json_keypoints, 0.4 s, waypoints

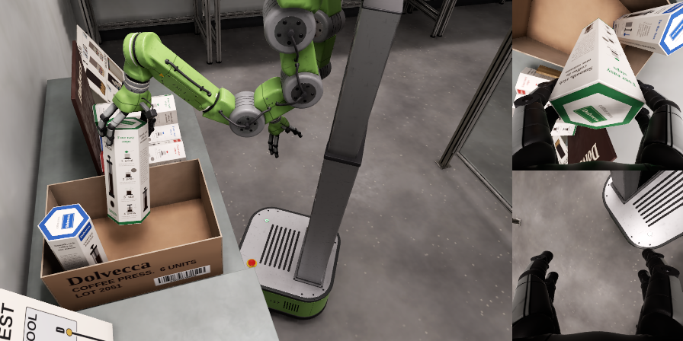R 125 -292 631, -39 -10 -92, 52 79 -31, 126, tips 18 -74 147, 18 74 147, -18 74 147, -18 -74 147. L 469 349 1109, 28 18 -94, 45 84 30, 99, tips 19 57 148, 18 -58 147, -18 -58 147, -18 57 147. Base. Camera -79 1044 1821, 17 -68 -72, -96 -29 5
{"right": {"points": [172.1, -279.9, 740.4, 87.2, -350.3, 653.4, 163.5, -234.3, 607.8], "thumb": [18.4, -73.9, 146.7], "index": [18.4, 73.7, 146.7], "middle": [-18.4, 73.7, 146.7], "ring": [-18.4, -73.7, 146.7]}, "left": {"points": [434.7, 327.3, 1222.3, 495.7, 398.8, 1126.9, 441.6, 298.6, 1091.6], "thumb": [18.6, 57.4, 147.8], "index": [18.4, -57.8, 147.5], "middle": [-18.4, -57.7, 147.1], "ring": [-18.4, 57.1, 147.1]}, "base": [0.0, 0.0, 0.000]}

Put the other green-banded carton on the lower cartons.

{"right": {"points": [171.7, -280.5, 740.3, 87.0, -350.7, 653.0, 163.4, -234.7, 607.8], "index": [18.4, 73.6, 146.7], "middle": [-18.4, 73.6, 146.7], "ring": [-18.4, -73.6, 146.7]}, "left": {"points": [425.9, 194.2, 1204.2, 495.9, 287.5, 1144.8, 437.6, 230.6, 1079.0], "thumb": [18.5, 37.5, 148.4], "index": [18.4, -23.1, 146.9], "middle": [-18.4, -21.9, 145.8], "ring": [-18.4, 21.7, 145.7]}, "base": [0.0, -0.1, 0.000]}
